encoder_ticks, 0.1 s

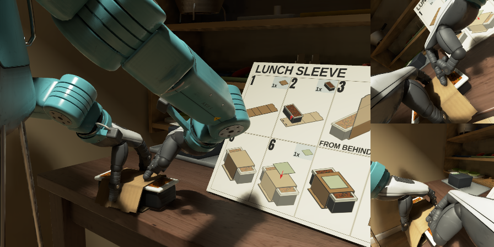R joints 49 -6 -79 36 111 -58 -46, 333 116 62, -62 17 -76, 25 97 1, 0, tips 21 44 80, 17 47 124, 6 44 74. L joints -7 8 -45 104 -48 -93 92, 301 152 41, 11 12 -99, -67 -73 -16, 92, tips 15 10 124, 21 -96 125, 4 -97 125. Torso joints 404. Base. Camera 237 -647 310, 21 96 -19, 98 -22 -1
2607,1980,1150,2455,3307,1384,1520,0,21,44,80,17,47,124,6,44,74,1968,2143,1532,3226,1505,995,3097,92,15,10,124,21,-96,125,4,-97,125,404,0,0,2048

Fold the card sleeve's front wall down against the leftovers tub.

2604,1980,1148,2450,3304,1385,1517,0,21,44,80,17,48,124,6,44,75,1968,2141,1529,3222,1499,993,3100,75,15,-1,126,21,-92,126,4,-96,125,404,0,0,2048
